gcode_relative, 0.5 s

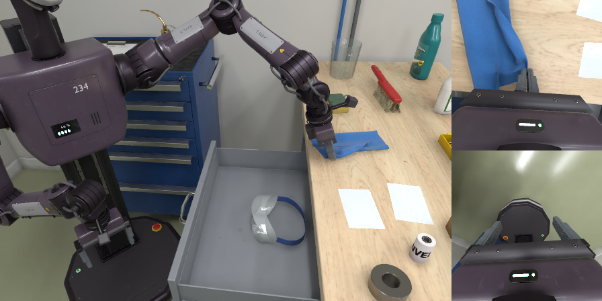R 318 -61 17, 0 0 -100, 0 -100 0, 110. L 539 564 175, 25 26 -93, 73 -68 1, 2. Camera 954 -94 737, -66 46 -59, 60 80 -5

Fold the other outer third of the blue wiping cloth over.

T1 G91 G1 X0.3 Y-0.2 Z-0.1
T2 G91 G1 X-7.0 Y4.8 Z15.2 A-1.1 B-3.3 C1.5 S0.0
